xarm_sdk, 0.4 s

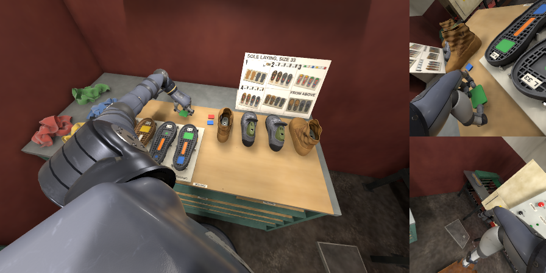R 422 -421 364, 0 0 -100, 91 -42 0, 96, tips 15 -12 123, 21 106 124, 4 106 125, -13 107 122, -28 104 102. L 450 556 40, 0 0 -100, -42 91 0, 26, tips 16 -19 107, 16 -76 108, 6 -43 70, -10 -40 62, -21 -39 56. Base. Head 45 53. Camera 103 52 643, 42 42 -80, 70 -71 0
right.set_servo_cartesian([422.4, -421.1, 363.9, 179.9, 0.1, 64.9])
right.set_gripper_position(850)
right.move_thumb(15.0, -12.0, 123.1)
right.move_index(21.1, 105.7, 124.2)
right.move_middle(4.0, 106.2, 125.3)
right.move_ring(-12.5, 106.7, 121.6)
right.move_little(-28.1, 104.4, 102.2)
left.set_servo_cartesian([449.8, 556.0, 39.8, 180.0, 0.3, -155.4])
left.set_gripper_position(230)
left.move_thumb(16.3, -18.6, 106.6)
left.move_index(16.4, -75.6, 107.9)
left.move_middle(6.2, -43.5, 69.8)
left.move_ring(-9.6, -39.8, 62.2)
left.move_little(-20.8, -39.3, 56.0)
base.move(0.0, 0.0, 0.0)
head.move(44.7, 53.4)

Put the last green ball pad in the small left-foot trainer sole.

right.set_servo_cartesian([422.4, -421.3, 363.8, 179.9, 0.1, 64.9])
right.move_thumb(14.9, -11.9, 123.1)
left.set_servo_cartesian([450.1, 555.7, 42.2, 180.0, 0.3, -155.4])
left.set_gripper_position(98)
left.move_thumb(16.9, -22.7, 105.7)
left.move_index(17.0, -71.2, 106.9)
left.move_middle(6.2, -43.5, 65.3)
left.move_ring(-9.6, -40.8, 58.8)
left.move_little(-21.0, -39.8, 53.6)
